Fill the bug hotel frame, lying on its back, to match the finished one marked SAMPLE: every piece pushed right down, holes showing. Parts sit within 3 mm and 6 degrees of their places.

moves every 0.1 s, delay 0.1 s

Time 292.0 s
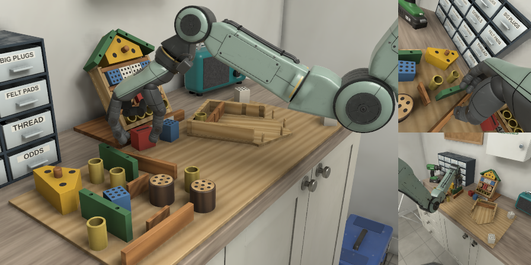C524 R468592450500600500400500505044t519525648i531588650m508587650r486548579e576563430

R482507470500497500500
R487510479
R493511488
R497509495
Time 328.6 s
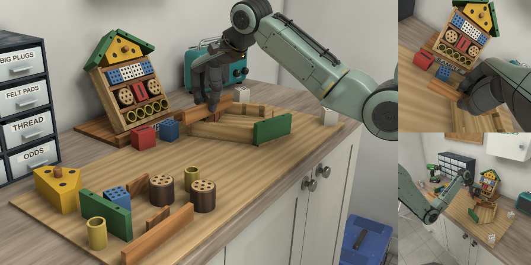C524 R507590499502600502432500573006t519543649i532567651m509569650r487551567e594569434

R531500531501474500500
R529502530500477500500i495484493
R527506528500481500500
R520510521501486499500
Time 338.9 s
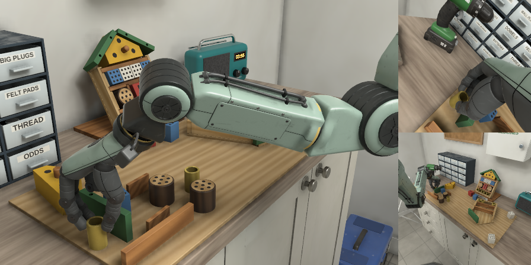C524 R461603390500600500406500533022t520537648i531577650m508577649r487548576e573562404

R500484500m500490497r500500497
R500472501r500501497
R501460503
R505460513t501520494m500490496r500501497
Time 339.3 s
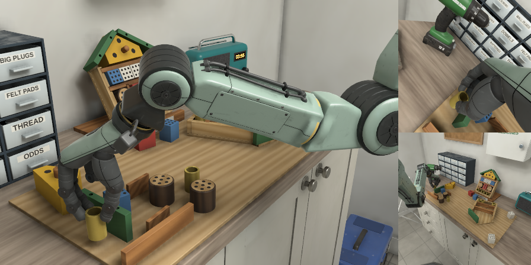C524 R461594391499600500406499533021t520537648i531577650m508577650r487549572e571561404

R510469529500499499500
R515482542r500501497
R518493548
R519499550
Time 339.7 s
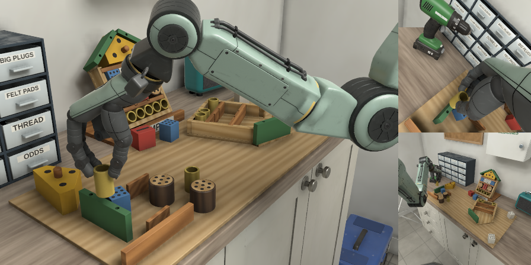C524 R464582402500600500405500532021t520537648i531577650m508577649r487550569e571562408

R518500549r500502499
R518501549
R518501549
R518500549500499500500
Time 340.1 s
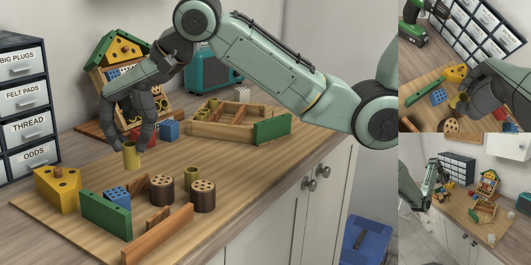C524 R473582427500600500405500532021t520537648i531577650m508577649r487552567e579566419

R519500549
R519500550
R518500550
R518500549
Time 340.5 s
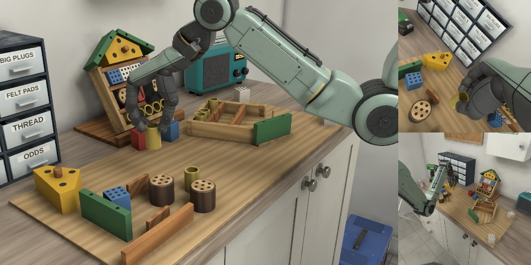C524 R479582446499600499405500531021t520537648i531577650m508577649r487552567e583567424

R518500549501499500500
R518500549
R518500549
R518500549
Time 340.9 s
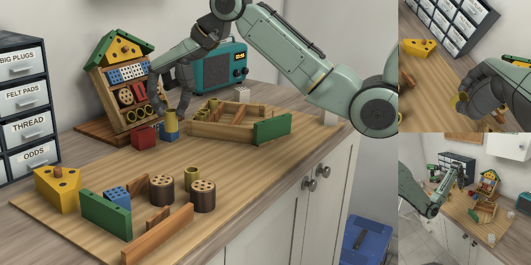C524 R487582471499600500404499530021t520537648i531577650m508577649r487552567e585566434

R518500549501500499500t500520494
R518500549
R518500549
R518499549
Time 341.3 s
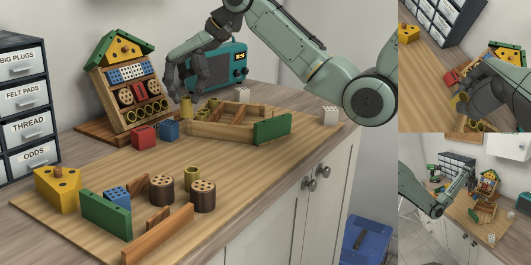C524 R494582491500600500404500529021t519536648i531576650m508577649r487552567e585565441

R519500549500499500500
R518500549
R518500548
R517502544
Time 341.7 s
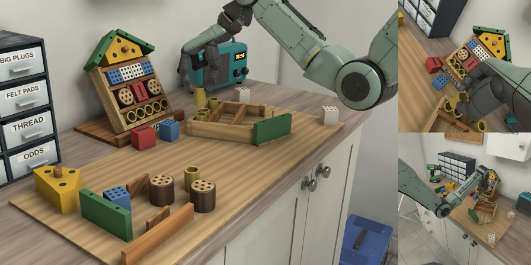C524 R502582516500600500404500528021t519536648i531576650m508577649r487552567e585559455

R514505538
R510509528
R506512517
R503510507
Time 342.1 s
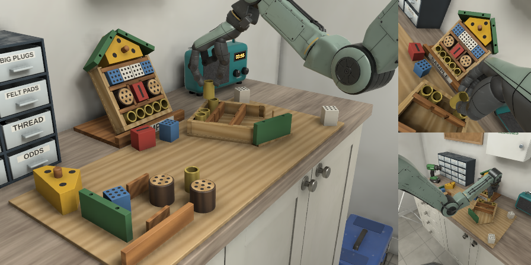C524 R507585530500600499404500528021t519536648i531576650m508577649r487552567e585556462

R501505501
hold
hold
hold
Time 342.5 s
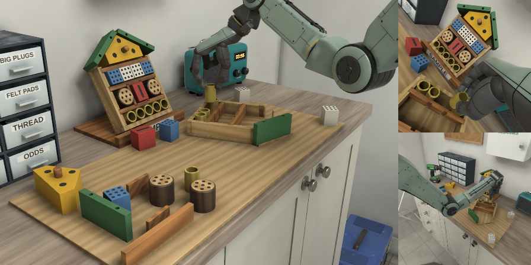C524 R508587532500600500404500529021t519536648i531576650m508577649r487552567e586556462

R500501500500500501500
R501502500500499502500
R501503500
R501504500
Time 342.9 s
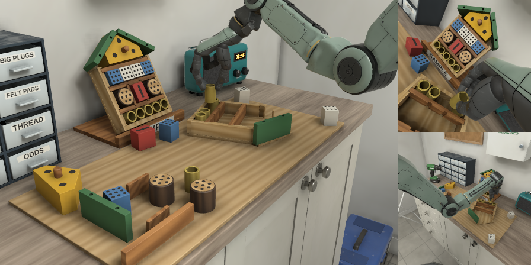C524 R508588532498600500404498528021t519536648i531576650m508577649r487552567e587557462

R500505500
R500506500
R500505500
R500505500
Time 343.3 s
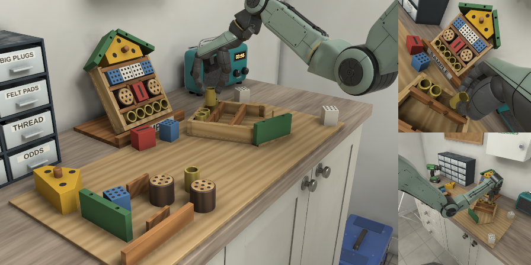C524 R508591532498600500404498528021t519536648i531576650m508577649r487552567e587557461

R500505500
R500506500
R500506500
R500505501
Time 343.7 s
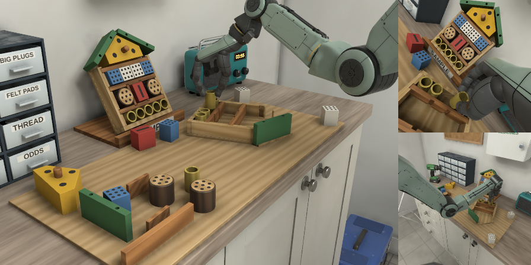C524 R508593532498600500404498528021t519536648i531576650m508577649r487552567e587558461

R500505501
R501505501
R501505501
R500505501
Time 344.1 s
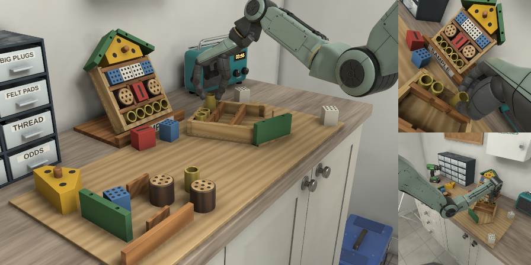C524 R508595533498600500404498528021t519536648i531576650m508577649r487552567e588558461

R500506500
R500506500
R500505500
R500505500
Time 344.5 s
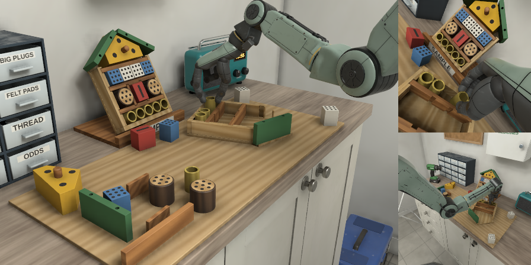C524 R508598533498600500404498528021t519536648i531576650m508577649r487552567e588558460

R500506500
R500505500
hold
hold
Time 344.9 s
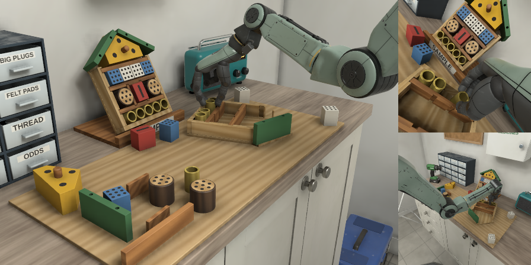C524 R508600533498600500404498528021t519536648i531576650m508577649r487552567e588558460

hold
Rt501512497i499493498m500494498
Rt500502500i500499500m500499500
Rt500499500i500501500m500501500
hold
Ri500501500m500501500
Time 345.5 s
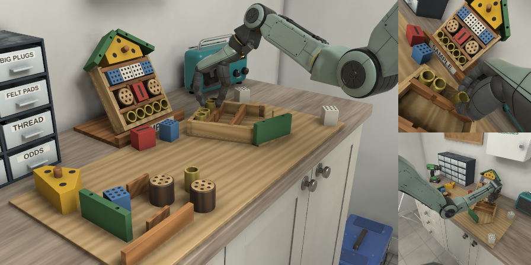C524 R508600533498600500404498528024t519534649i531577650m508578650r487552567e588558460

Rt500500499i500501500m500501500
Rt500497500i500504500m500504500
Rt500494500i500507500m500506500r500498505
Ri500505500r500499506
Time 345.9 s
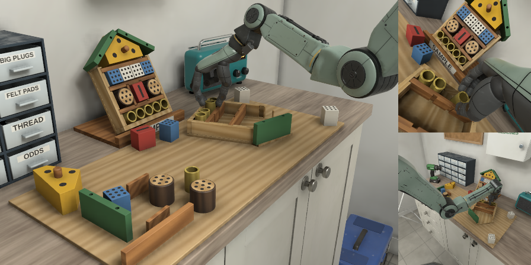C524 R508600533498600500404498528027t519533648i531579650m508580650r487552567e588558460

Rt501497500m500501500r500499506
R500496499t501503500i500496500m500496500r500498508
R500487498t501506499i500496499m500498499
R497479491500498500500t500500501i500498500m500499500
